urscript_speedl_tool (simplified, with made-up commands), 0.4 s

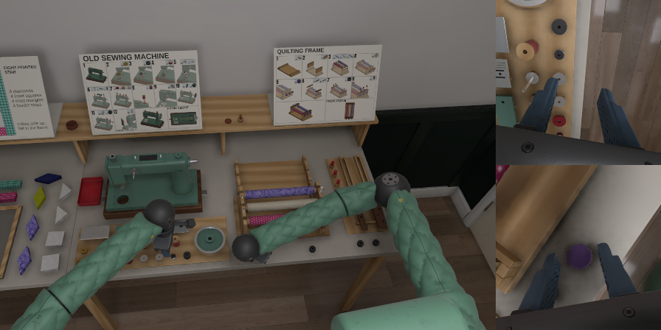R 102 1355 673, 30 87 40, 79 0 -61, 42. L -216 1225 614, 0 100 0, -6 0 -100, 44. Base. Camera 1391, 3 78 62, 100 -4 0

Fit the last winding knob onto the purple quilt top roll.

right: speedl(in_tool([-0.001, 0.001, 0.040, 0.00, 0.00, 0.00]), a=5)
right: rq_move(158)
left: speedl(in_tool([0.000, 0.000, 0.000, 0.00, 0.00, 0.00]), a=5)
left: rq_move(154)
set_base([0.000, 0.000, 0.000])
